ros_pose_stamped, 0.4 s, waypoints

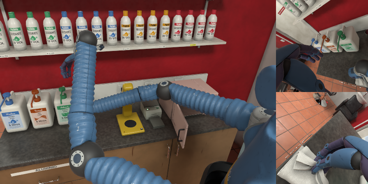R 954 -83 902, -5 -7 -100, 64 76 -9, 4, tips 15 33 144, 23 52 142, 6 51 143, -10 46 137. L 874 -70 1376, 0 0 -100, -100 0 0, 116, tips 15 27 139, 23 -111 142, 6 -111 142, -10 -112 137. Camera 176 569 1821, 42 -76 -50, -87 -49 3
right_pose: {position: {x: 0.9540, y: -0.0828, z: 0.9021}, orientation: {x: -0.344, y: -0.938, z: 0.041, w: 0.013}}
right_gripper: {position: 0.0039}
right_thumb: {thumb_x: 0.0147, thumb_y: 0.0326, thumb_z: 0.1439}
right_index: {index_x: 0.0229, index_y: 0.0518, index_z: 0.1422}
right_middle: {middle_x: 0.0063, middle_y: 0.0512, middle_z: 0.1427}
right_ring: {ring_x: -0.0105, ring_y: 0.0457, ring_z: 0.1371}
left_pose: {position: {x: 0.8737, y: -0.0701, z: 1.3764}, orientation: {x: -0.707, y: 0.707, z: -0.001, w: 0.000}}
left_gripper: {position: 0.1162}
left_thumb: {thumb_x: 0.0152, thumb_y: 0.0268, thumb_z: 0.1388}
left_index: {index_x: 0.0230, index_y: -0.1109, index_z: 0.1422}
left_middle: {middle_x: 0.0060, middle_y: -0.1109, middle_z: 0.1421}
left_ring: {ring_x: -0.0105, ring_y: -0.1116, ring_z: 0.1374}

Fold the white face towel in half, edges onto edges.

right_pose: {position: {x: 0.9502, y: -0.0839, z: 0.9018}, orientation: {x: -0.329, y: -0.943, z: 0.041, w: 0.014}}
right_gripper: {position: 0.0000}
right_thumb: {thumb_x: 0.0157, thumb_y: 0.0434, thumb_z: 0.1438}
right_index: {index_x: 0.0221, index_y: 0.0477, index_z: 0.1404}
right_middle: {middle_x: 0.0054, middle_y: 0.0473, middle_z: 0.1408}
right_ring: {ring_x: -0.0105, ring_y: 0.0456, ring_z: 0.1371}
left_pose: {position: {x: 0.8738, y: -0.0699, z: 1.3762}, orientation: {x: -0.707, y: 0.707, z: 0.001, w: 0.000}}
